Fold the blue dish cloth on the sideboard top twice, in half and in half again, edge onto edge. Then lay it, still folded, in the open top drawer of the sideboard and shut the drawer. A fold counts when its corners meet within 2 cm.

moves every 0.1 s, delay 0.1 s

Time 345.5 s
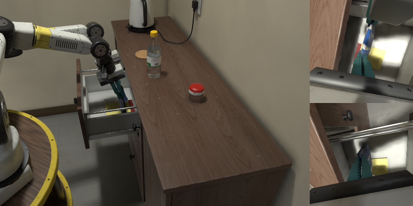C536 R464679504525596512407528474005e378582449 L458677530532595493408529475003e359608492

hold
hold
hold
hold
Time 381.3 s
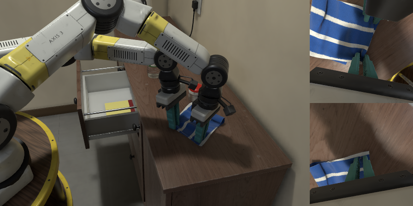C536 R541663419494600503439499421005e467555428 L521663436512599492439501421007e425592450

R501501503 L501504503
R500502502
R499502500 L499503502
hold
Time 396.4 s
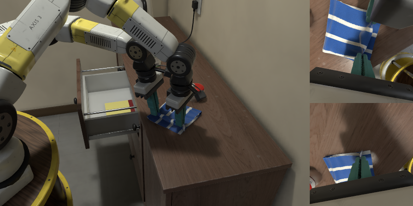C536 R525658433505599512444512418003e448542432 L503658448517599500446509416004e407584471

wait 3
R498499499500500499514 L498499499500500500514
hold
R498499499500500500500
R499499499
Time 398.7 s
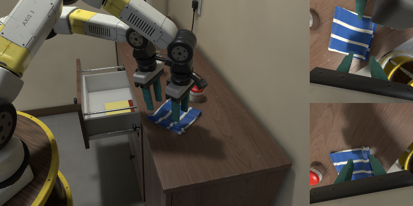C536 R524648433504599510444511418045e445537430 L503648448516599498446507416045e407578470

hold
R501500503499500500503 L501499503500500500504e501507500
R505500507498500501505 L505500508499501499506
R510501514497500502500 L511501514497501499500
R514501520497500502500 L515501519496501498500
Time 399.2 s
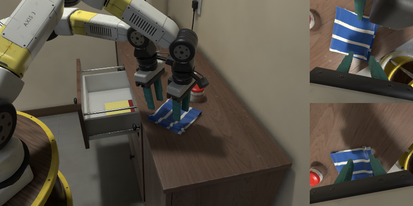C536 R526648435502600508444508418045e447541432 L505648450516599497445506417051e408580469

R517502524496500503500 L519502523496502498500
R518503527496501504500 L521503526495502498500
R518507526496501503500 L521506524495501498500
R516509524497501502500 L518509523497501497500
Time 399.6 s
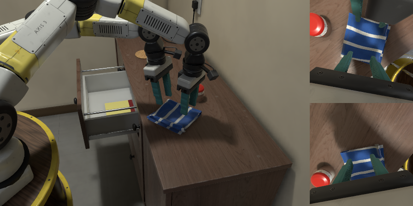C536 R534650446497600502443500418050e455553435 L514650461518598489444501417051e414584464

R512511519498500502500 L514512518498501498500
R509513514498500501500 L509513514498501499497
R506514508 L505514508
R502514505500500500500 L501514505500500499497
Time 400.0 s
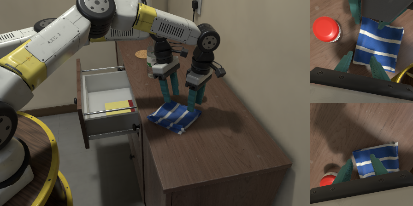C536 R540656454494600497443495418050e461564435 L520656468520597484442499418051e421589456

R500512502 L499512501500500499497
R499510500 L498510500
R498507499 L498507498
R498504499 L498504499
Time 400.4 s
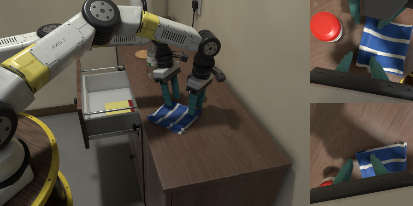C536 R541662455494600497443495418050e462567435 L521661469521597484442499419048e421592455

L498501499
hold
hold
hold
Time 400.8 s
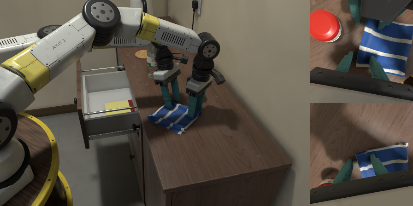C536 R540662455494600498443495418050e462567435 L521662469521597484442499419048e422592455

hold
hold
L497499498
R499499499
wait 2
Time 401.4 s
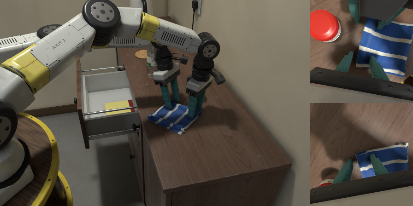C536 R540662455494600498443495418050e462567435 L520662469521597484442499419048e421592456

hold
L498500499
R499500500 L498501499
R499501500 L498502499
R498502499 L498503499
R498501498500500500492 L498503498501500500495
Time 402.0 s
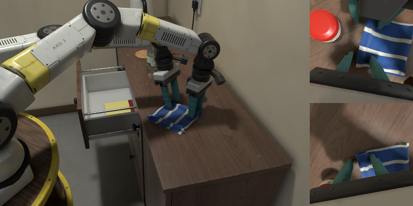C536 R540663455494600498443495418050e463567435 L520662469521597484442499418048e421592455

R497501498 L497503497
R497500497500500500487 L496503496500500500489
R496500497 L496502496
R496501497501500500494 L496502497500500500492
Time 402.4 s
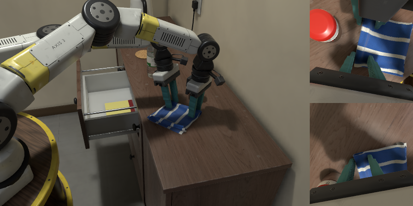C536 R540663454494600497443495418037e462567436 L520662468520597484442499418036e420592457

R496500496 L496502496
R496501496500500500490 L496503496501500499495
R496501497500500500490 L496503496
R496501497500500500496 L496503496500500500494
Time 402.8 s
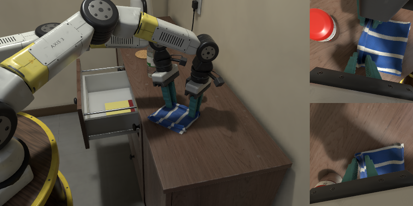C536 R539663452494600498443495418021e461566436 L519662466521597485442500419024e418592459

R496502496 L495503496
R496502496500500500492 L495503497500499500493
R496502496 L495503496
R496502495500500500494 L496503496500500500494
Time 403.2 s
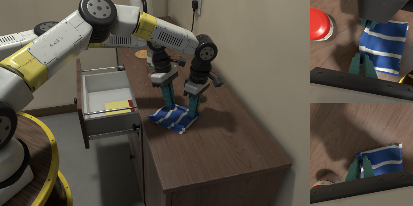C536 R538663451494600498443495418011e460565436 L518662465521597485443499418012e417591461

R496501494500501500494 L495503496500501500494
R497502495 L495503497
hold
hold
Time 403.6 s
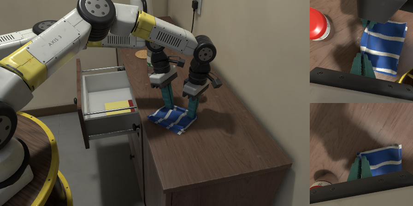C536 R537663450494600498442495419005e459564436 L517662464521597485442500419006e416591462

R499501498500500500490
hold
L497504499500499500490
hold
R499501498
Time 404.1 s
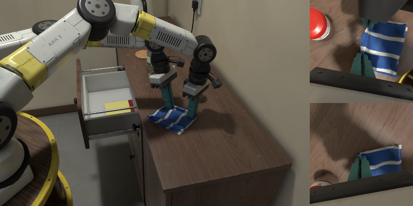C536 R537663450494600498442495418004e460563436 L517662464522596485443500418004e415591463

hold
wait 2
R498497497 L497500499501501501500
R497492496500500499500 L496494498501501502500
R496484494502500498500 L494486495501500502500
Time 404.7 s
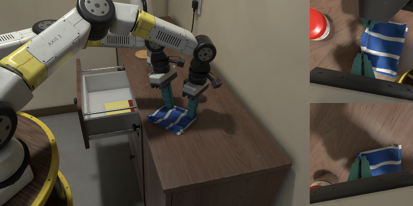C536 R537662449495600498442496418004e459562436 L517661463520597485442500419004e416590462

R494476492502500498500 L492477493502500502500
R491469490502500498500 L490470490503500502500
R489467487502500498500 L489466487504500503500
R487466484502500498500 L487465484504500503500e497480501
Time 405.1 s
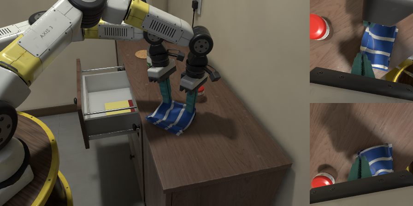C536 R533650445498600502442501418004e452550435 L514649459517598489442501418004e414581464

R486466483502500499500 L486466482503501502500
R485467483 L485468483502501502500
R485469483500500500500 L485469484502500501500
R487473485 L486473485
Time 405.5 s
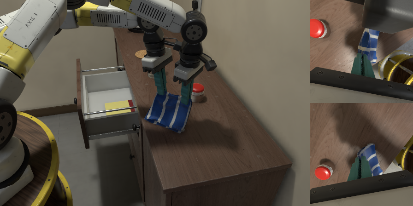C536 R527635438499600504442503418004e445537431 L508635452514599494442503419004e410571465

R488478488 L488478488
R491484491 L491484491e497495501
R494489495 L494489494
L496495497
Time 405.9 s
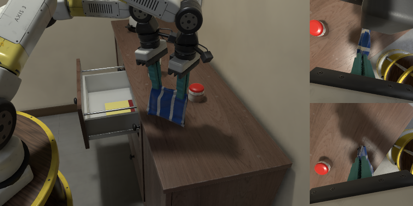C536 R524628434499600504442503418004e441531428 L504628448514599494442503419004e408567466

R498498499
hold
hold
hold
